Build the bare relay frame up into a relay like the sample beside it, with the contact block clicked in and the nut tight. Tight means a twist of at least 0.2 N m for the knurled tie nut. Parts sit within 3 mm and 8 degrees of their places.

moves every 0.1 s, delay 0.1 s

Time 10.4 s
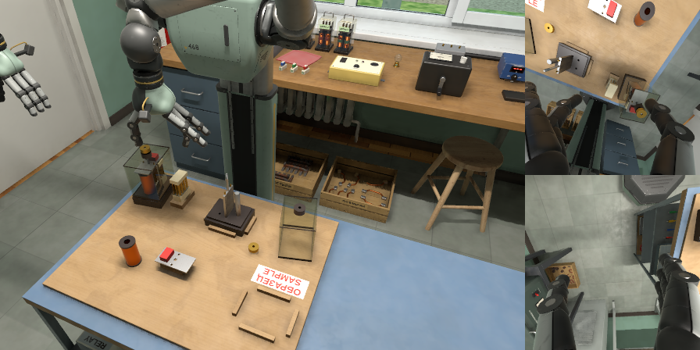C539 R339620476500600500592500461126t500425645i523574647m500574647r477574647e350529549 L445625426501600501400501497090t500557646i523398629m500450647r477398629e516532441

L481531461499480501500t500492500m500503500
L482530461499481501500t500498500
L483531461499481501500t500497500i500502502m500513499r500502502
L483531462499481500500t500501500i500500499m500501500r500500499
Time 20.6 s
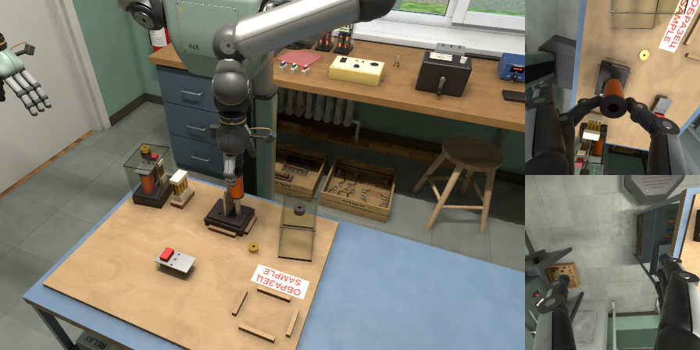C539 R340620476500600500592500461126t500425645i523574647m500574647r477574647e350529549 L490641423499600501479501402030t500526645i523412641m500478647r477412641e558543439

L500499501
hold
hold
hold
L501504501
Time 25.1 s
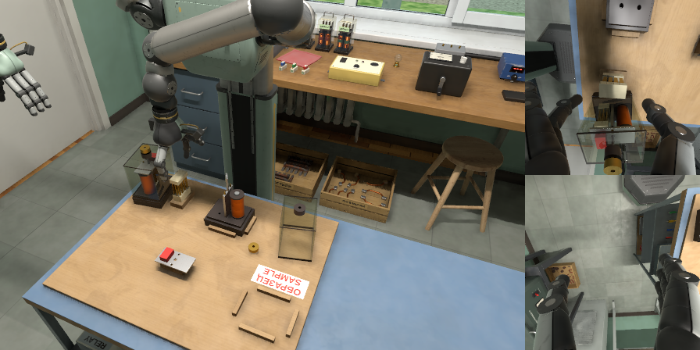C539 R339620477500600500592500461126t500425645i523574647m500574647r477574647e350529549 L448652445500600501462501408088t500554645i523398629m500448647r477398629e513548433

L503516500t500490500m500510500
L502517501t500491500m500511500
L501514501t500493500m500511500
L502509500t500495500m500511500
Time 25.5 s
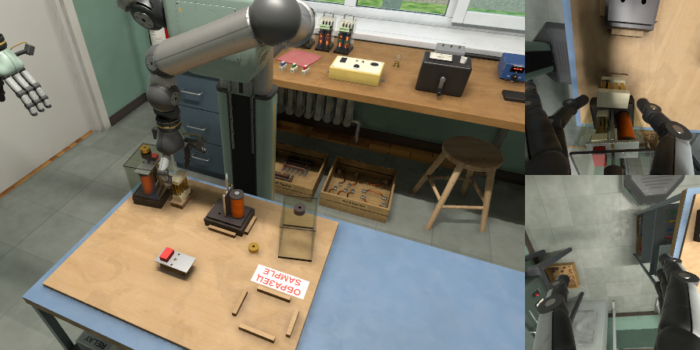C539 R339620477500600500592500461126t500425645i523574647m500574647r477574647e350529549 L448659445500600500462500408067t500544645i523398629m500460647r477398629e512552431

L502504501t500494500m500512500
Lt500493500m500511500
Lt500491500m500505500
Lt500489500m500501500
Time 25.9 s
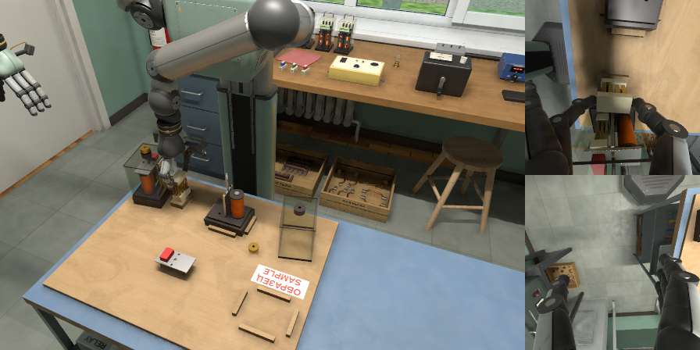C539 R339620477500600500592500461126t500425645i523574647m500574647r477574647e350529549 L448660445500600500462500408049t500537646i523398629m500471647r477398629e512553431

Lt500497499m500506499
Lt500491497i500503503m500522493r500503503
Lt500483495i500506505m500534487r500506505
Lt500479494i500506505m500534486r500506505
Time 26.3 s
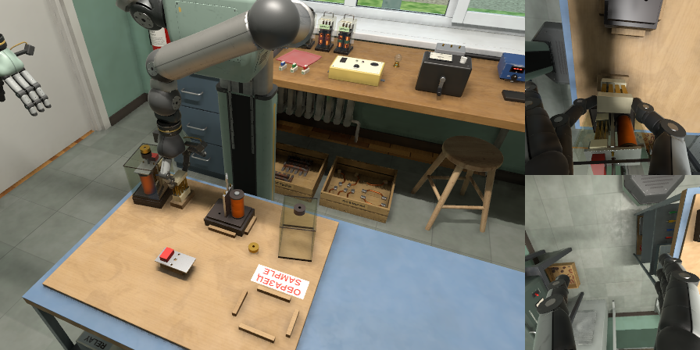C539 R339620477500600500592500461126t500425645i523574647m500574647r477574647e350529549 L448660445500600500462500408044t500536645i523400632m500474646r477400632e512553431

Lt500476493i500506505m500534486r500506505
Li500506505r500506505
Li500507505r500507505
hold
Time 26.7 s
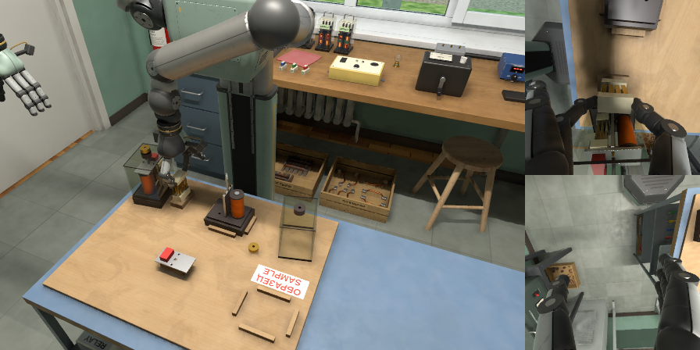C539 R339620477500600500592500461126t500425645i523574647m500574647r477574647e350529549 L448660445500600500462500408044t500535645i523408638m500474646r477408638e512553431

L501499500
L502499499i500504502r500504502
hold
Li500504502r500504502
Li500505503r500505503
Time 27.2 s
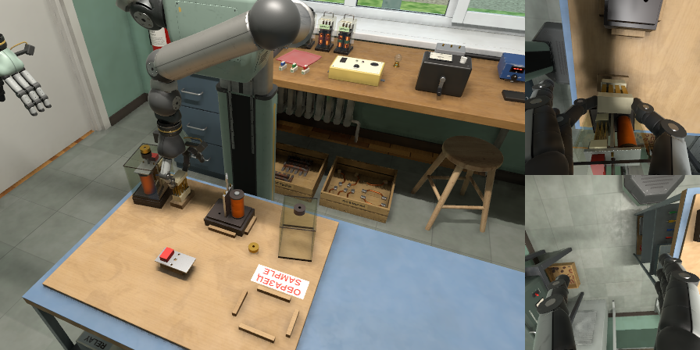C539 R339620477500600500592500461126t500425645i523574647m500574647r477574647e350529549 L448660445500600500462500408044t500535645i523414641m500474646r477414641e513553431

hold
L500496500
L500491500
L502483499
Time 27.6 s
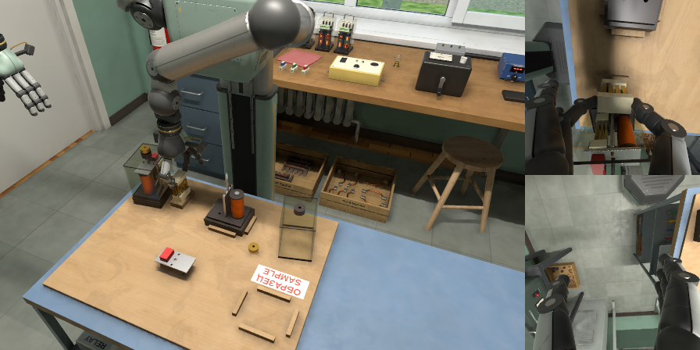C539 R339620477500600500592500461126t500425645i523574647m500574647r477574647e350529549 L448659445500600500462500408044t500535645i523418644m500474646r477418644e513552431

L506475498
L517471493e521480505
L530469484
L541474478500499500500
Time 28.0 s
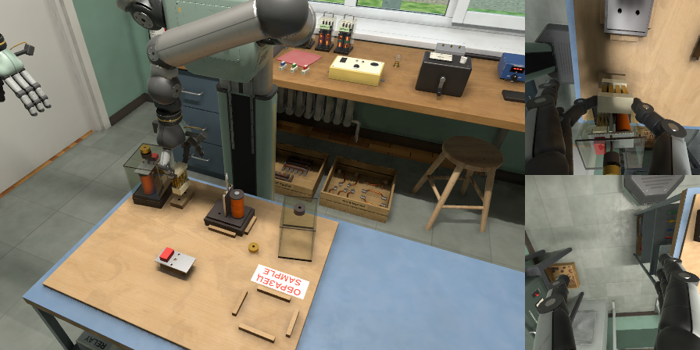C539 R339620477500600500592500461126t500425645i523574647m500574647r477574647e350529549 L452649442499600500461499408044t500535645i523418644m500474646r477418644e523544433

L547483475
L543494477
L535503481
L523510487e517505501
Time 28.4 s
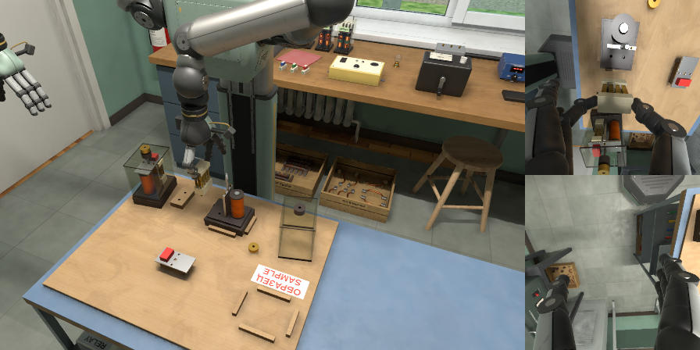C539 R340619476500600500592500461126t500425645i523574647m500574647r477574647e350529549 L471643432499600500462499407044t500535645i523418644m500474646r477418644e542544434

L513513493
L506511498
L503508500
L502505500
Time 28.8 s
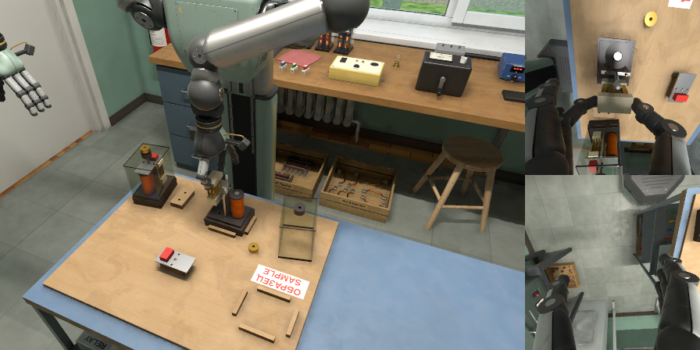C539 R339620477500600500592500461126t500425645i523574647m500574647r477574647e350529549 L476648429499600500462500407044t500535645i523418644m500474646r477418644e544547433

hold
L500499501
hold
hold
